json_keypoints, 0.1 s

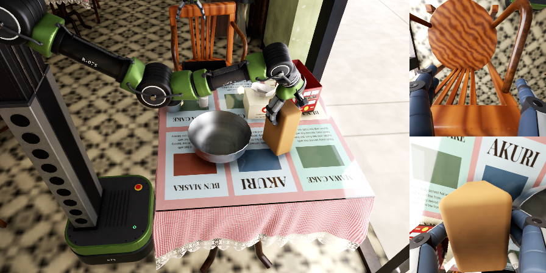R 798 -244 157, 0 0 -100, -94 -34 0, 57, tips 0 -36 144, 12 38 146, -12 38 147. L 530 684 84, 0 0 -100, -100 0 0, 126, tips 0 75 145, 12 -74 147, -12 -74 147. Camera 485 -945 813, 5 69 -72, 100 -7 0
{"right": {"points": [797.7, -243.7, 277.5, 834.3, -230.9, 157.5, 761.5, -257.0, 157.5], "thumb": [0.0, -36.5, 144.4], "index": [11.5, 38.0, 146.3], "middle": [-11.5, 37.8, 146.5]}, "left": {"points": [530.1, 684.0, 204.0, 456.7, 683.7, 84.2, 602.8, 683.9, 83.8], "thumb": [0.0, 75.2, 145.4], "index": [11.5, -74.1, 146.5], "middle": [-11.5, -74.1, 146.5]}}

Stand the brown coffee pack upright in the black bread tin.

{"right": {"points": [797.4, -243.5, 281.8, 827.0, -233.2, 161.8, 768.0, -254.3, 161.8], "thumb": [0.0, -3.0, 133.7], "index": [11.5, 10.1, 139.4], "middle": [-11.5, 8.9, 139.5]}, "left": {"points": [530.0, 683.8, 204.0, 456.6, 683.5, 84.2, 602.7, 683.7, 83.8]}}
